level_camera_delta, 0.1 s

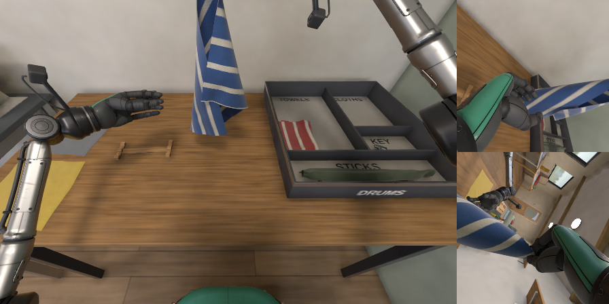R -29 35 465, -78 18 60, -61 0 -79, 0, tips 14 45 124, 23 52 126, 3 48 125, -13 47 122, -28 49 110. L -184 255 408, 99 0 14, 14 -26 -96, 30, tips 15 -24 124, 21 -69 126, 4 -70 125, -12 -70 121, -28 -72 109. Base. Head 0 43. Camera 534, 0 74 67, 100 0 0

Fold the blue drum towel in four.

R500500500t504519492i497485494m502493497r500500500l500501500 L500500500500500500499t500500501i500500500m500500500r500500500l500500500 B500500500
